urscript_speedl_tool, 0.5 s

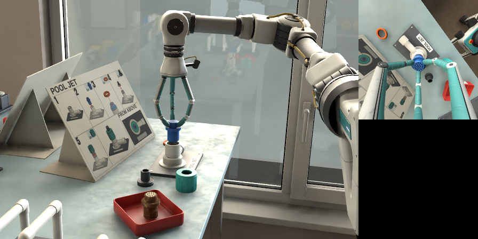R -9 491 1462, 0 100 0, 7 0 -100, 26, tips 0 -18 198, 18 10 199, -17 10 199. Base. Camera 638, 1 31 95, 100 -2 0

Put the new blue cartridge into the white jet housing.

speedl(in_tool([0.000, 0.002, 0.012, 0.00, 0.00, 0.00]), a=5)
rq_move(239)
set_thumb([0.000, 0.000, 0.000])
set_index([0.000, 0.000, 0.000])
set_middle([0.000, 0.000, 0.000])
set_base([0.000, 0.000, 0.000])
